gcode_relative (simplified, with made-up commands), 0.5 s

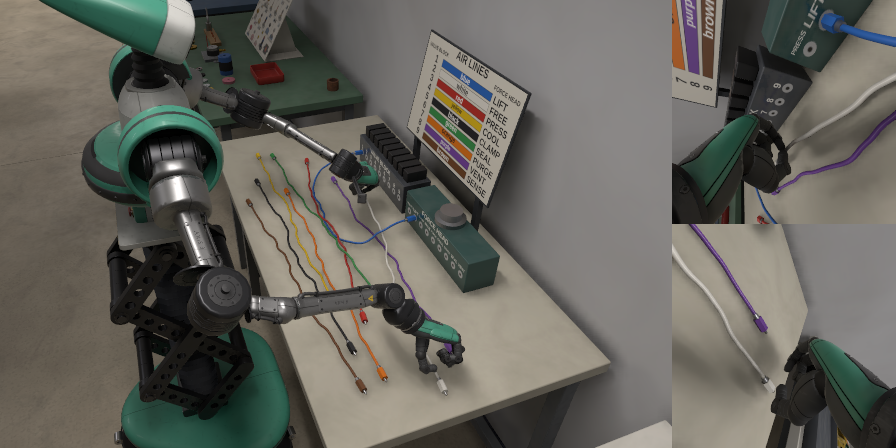R 463 -572 40, -1 -51 -86, 100 -1 -1, 11, tips 18 29 106, 18 65 108, 7 43 74, -10 40 66, -21 39 60. L 548 91 49, -7 49 -87, -99 -13 0, 0, tips 17 -46 107, 18 -60 109, 6 -45 63, -10 -43 56, -22 -42 51. Base. Camera 6 -1169 982, 27 74 -61, 94 -35 0

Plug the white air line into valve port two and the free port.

T1 G91 G1 X0.0 Y0.0 Z0.0 A0.0 B0.0 C0.0 S10.8
T2 G91 G1 X10.0 Y15.9 Z-38.3 A0.0 B-0.2 C-7.3 S0.0
